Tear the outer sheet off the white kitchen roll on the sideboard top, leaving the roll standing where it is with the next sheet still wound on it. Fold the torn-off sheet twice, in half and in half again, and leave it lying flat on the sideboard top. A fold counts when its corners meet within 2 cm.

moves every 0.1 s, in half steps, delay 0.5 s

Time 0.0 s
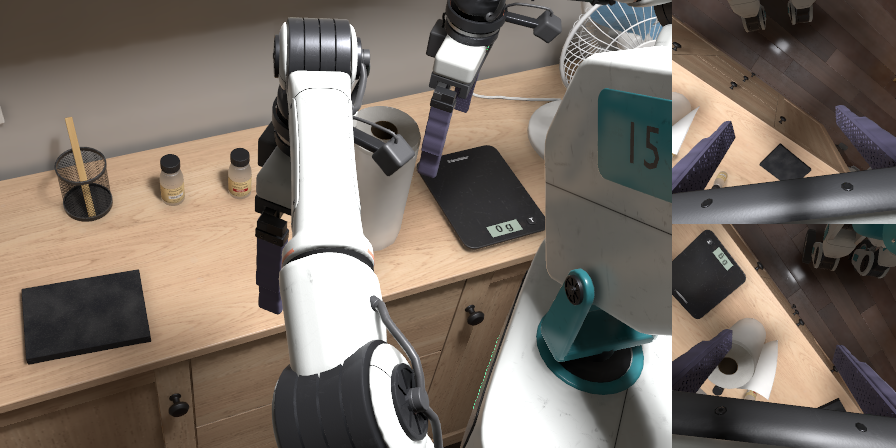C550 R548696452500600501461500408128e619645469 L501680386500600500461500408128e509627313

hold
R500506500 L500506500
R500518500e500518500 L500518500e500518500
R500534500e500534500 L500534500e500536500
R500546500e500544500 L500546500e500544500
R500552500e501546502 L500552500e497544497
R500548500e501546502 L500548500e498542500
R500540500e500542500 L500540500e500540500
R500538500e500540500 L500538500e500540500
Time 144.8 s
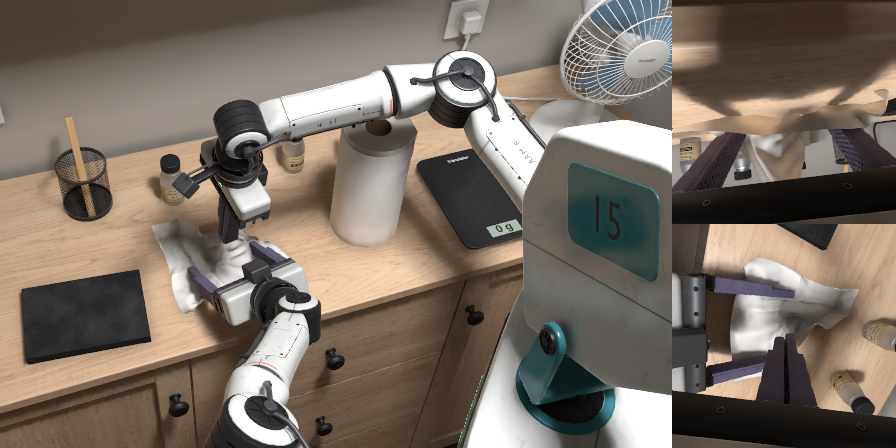C550 R475760459491599515448483584002e553687468 L473779461455550574415501447100e491709347

R529496516500498508500
R531496516502500509500e544492521
R531500514502500507500
R532500512500498508500
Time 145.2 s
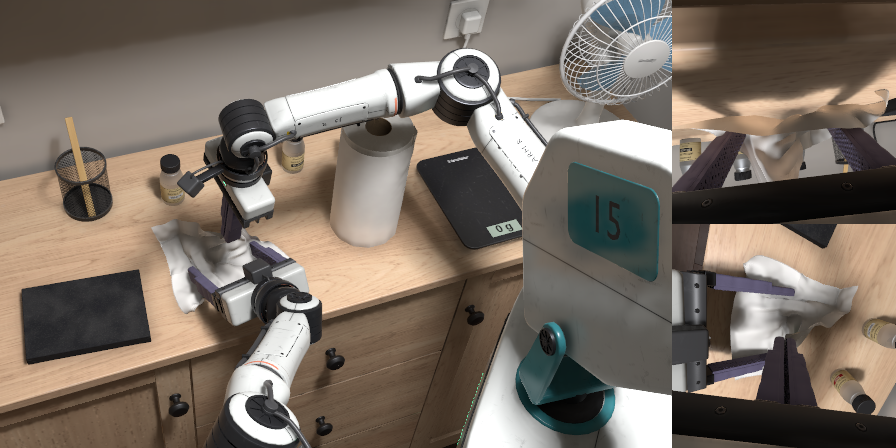C550 R477760459490598515448482584002e556687470 L473779461454550574415500447100e491709347

R532500512500498508500
R532500512502498509500
R531500508502498509500
R530502503501498511500
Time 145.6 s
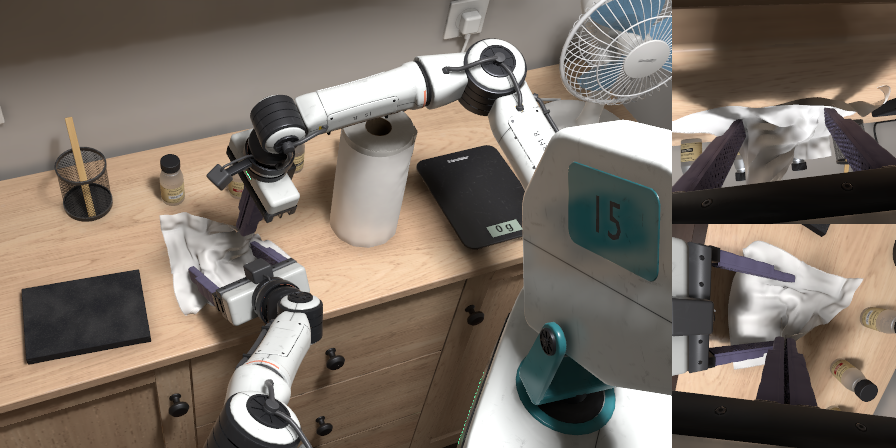C550 R484759463482597516449477583002e568686476 L473779461454550574415500447101e491709347

R528504497501498511500 L496502499498498500497
R522504493500498508500 L494504499498498500509
R516502494500498506500 L492504498
R510502494
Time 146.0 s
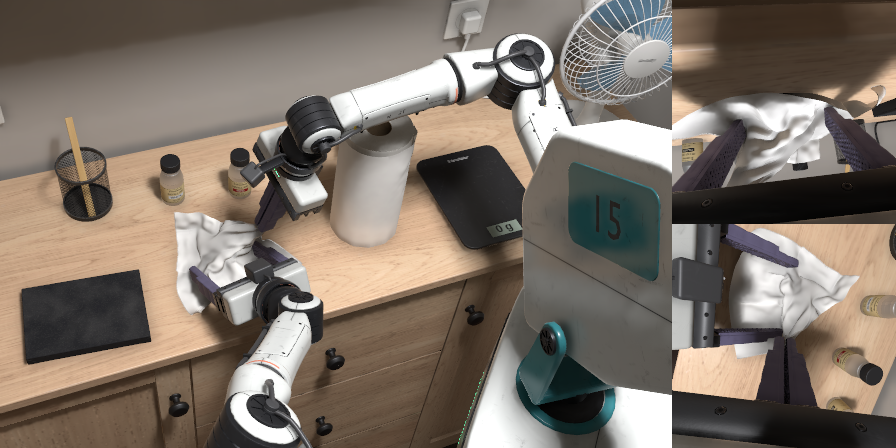C550 R490760465475595516449473582002e579688481 L474779461455550574415500448101e491709347

hold
hold
hold
hold
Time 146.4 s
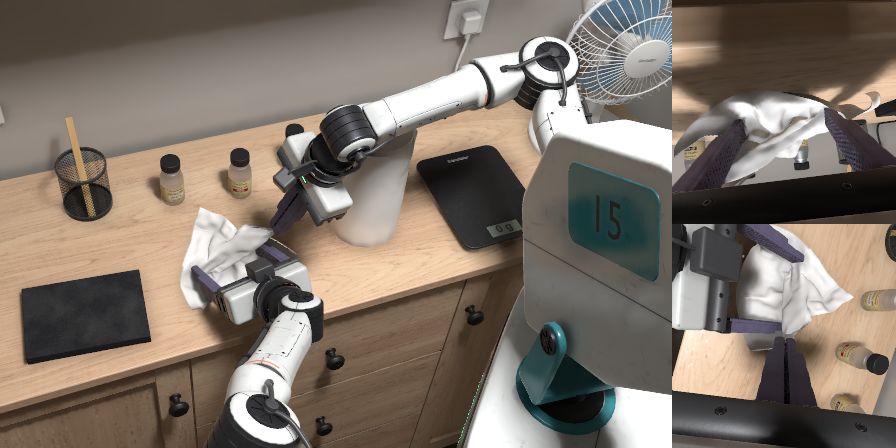C550 R495761464466593516450468581002e587691483 L474779461456550574414501448101e491709347

hold
hold
hold
hold
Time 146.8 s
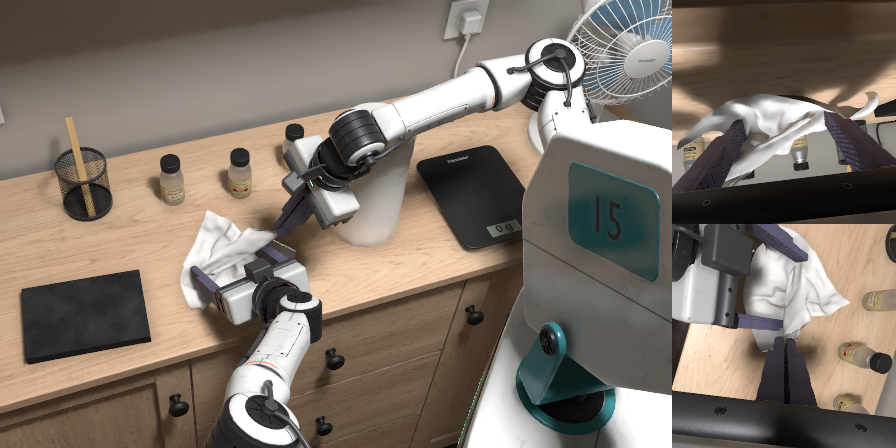C550 R496761464466593516450468580002e588691484 L474779461455550574415501448100e491709347

hold
hold
L494502499500498502508
hold
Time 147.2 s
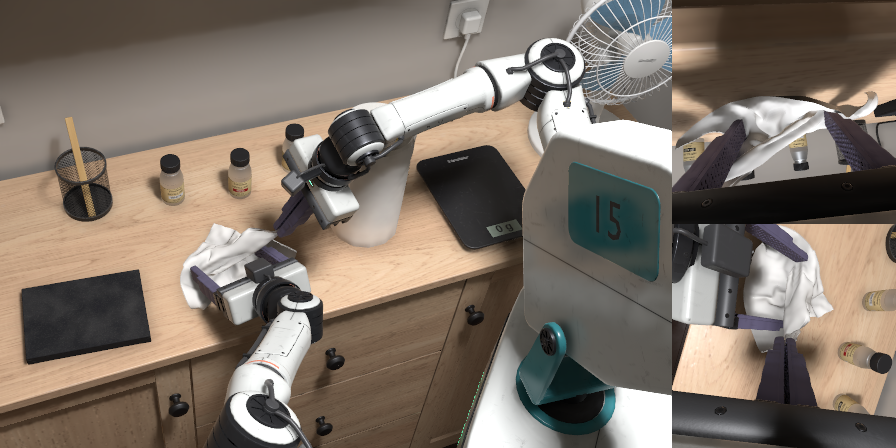C550 R496761464466593516450468580002e588691484 L474779461455550574415501448100e491708347

hold
hold
L496502499498498500508
hold
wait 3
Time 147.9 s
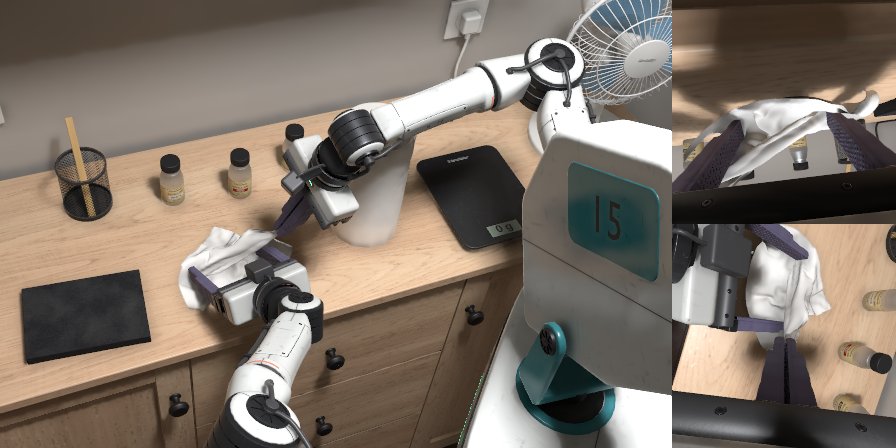C550 R496761464466593516450468580002e588691483 L474779461455550574415500448108e491709347

hold
L498500500500500500496
L499496498
L500488494500500500490
L504478483502504500490
L509472471502508500490
L512468462503512503500
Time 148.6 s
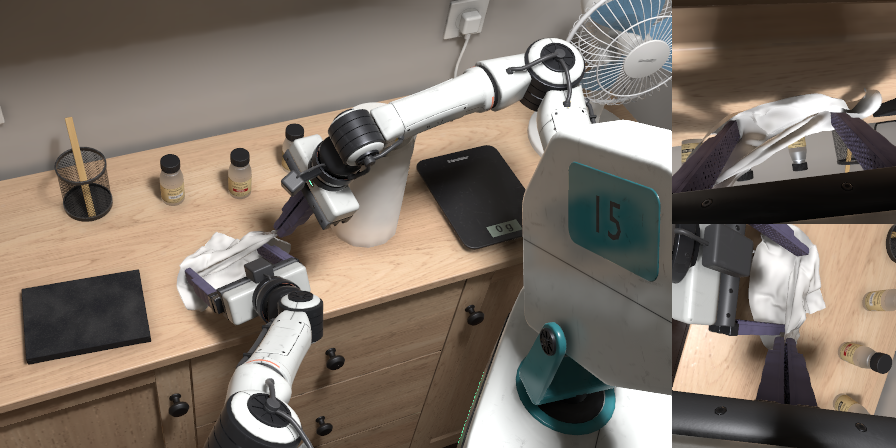C550 R496761464466593516450468580002e588691483 L474780461454550574415500447116e492708347

L513468456505514503490
L515478456504514501482e461510432
Re500500500 L516486461504514501500e455586410
L512490460504514501482e464650392
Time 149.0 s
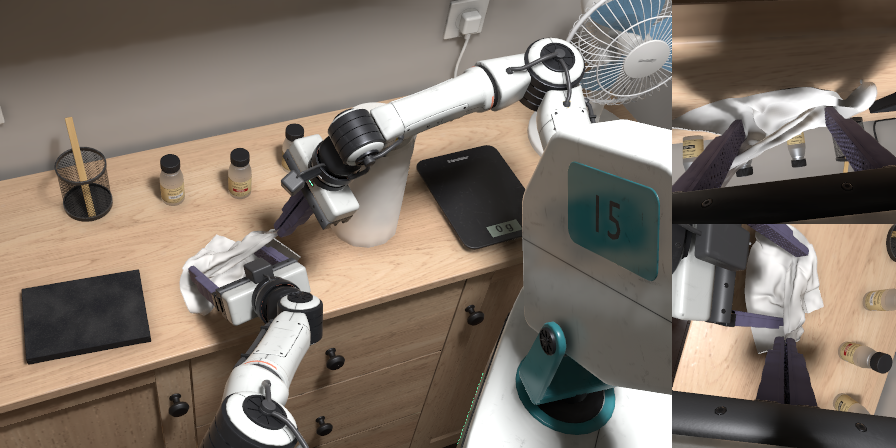C550 R496761464466593516450468580002e588691483 L474776458456550575414500449096e488705343

L502494451506514501500e487656389
L501496447505514503500e500608403
L503498455505512503500e502554428
L506500468503510503500e500522452
